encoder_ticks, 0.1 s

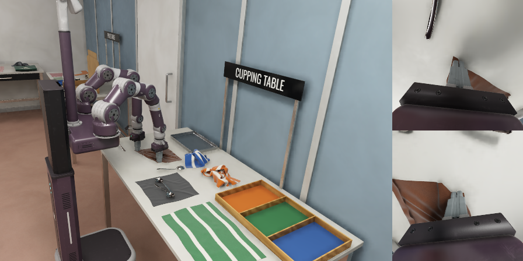R joints -24 51 44 67 0 19 -78, 427 -26 15, 0 0 -100, -98 -20 0, 2. L joints 0 45 43 92 15 0 -86, 369 190 14, 0 0 -100, 94 33 0, 2. Torso joints 805. Base. Camera -324 -1560 885, 52 78 -36, 84 -53 6
1776,2623,2543,2808,2051,2263,1162,2,2050,2565,2536,3090,2215,2047,1074,2,805,0,0,2048

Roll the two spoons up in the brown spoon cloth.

1782,2590,2541,2828,2053,2280,1162,0,2048,2585,2436,3169,2193,2048,1074,0,805,0,0,2048
